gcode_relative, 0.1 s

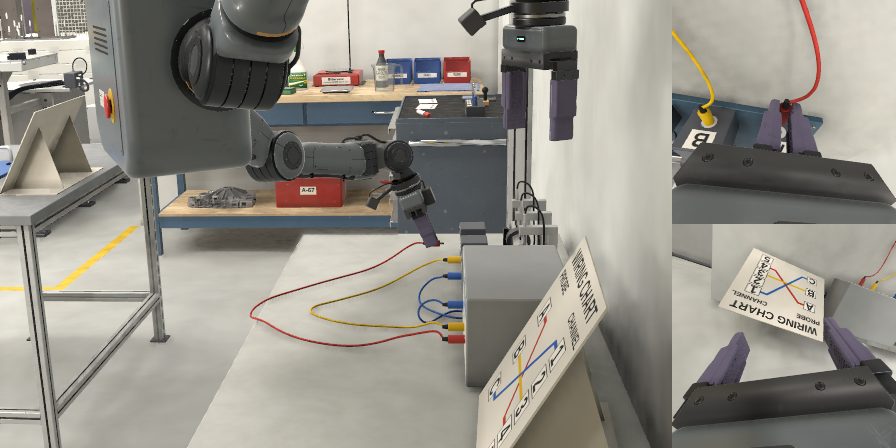R 389 -367 453, 0 0 -100, 0 100 0, 94. L 653 446 60, 33 -17 -93, 46 89 0, 13. Base. Camera -265 -1352 643, 35 90 -26, 93 -37 -3

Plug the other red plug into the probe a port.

T2 G91 G1 X5.9 Y-3.1 Z-0.3 A0.0 B0.0 C0.0 S0.0
